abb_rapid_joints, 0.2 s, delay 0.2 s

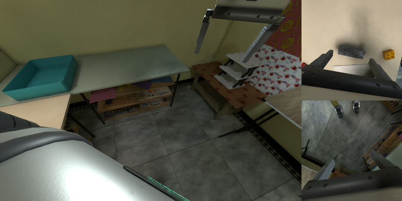R joints 104 12 -71 77 -81 114 -110, 444 -24 1219, 0 0 -100, 0 100 0, 110. L joints 98 136 -127 60 -79 60 -56, -113 689 840, 0 0 -100, 36 -93 0, 110. Torso joints 477. Base. Head 25 50. Camera 110 32 1346, 58 27 -77, 42 -91 0
T_ROB_R: MoveAbsJ [103.9,11.5,-71.0,77.1,-80.6,113.9,-110.2], vmax, fine, tool0;
T_ROB_R: g_MoveTo 110.0;
T_ROB_L: MoveAbsJ [98.0,136.2,-127.3,60.4,-78.7,59.6,-55.7], vmax, fine, tool0;
T_ROB_L: g_MoveTo 110.0;
Set_torso [477.0];
Set_base [0.0,0.0,0.0];
Set_head [25.1,50.0];

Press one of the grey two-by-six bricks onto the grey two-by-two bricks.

T_ROB_L: MoveAbsJ [105.5,134.6,-133.5,53.8,-79.2,57.6,-59.1], vmax, fine, tool0;
Set_base [-0.1,0.0,0.0];
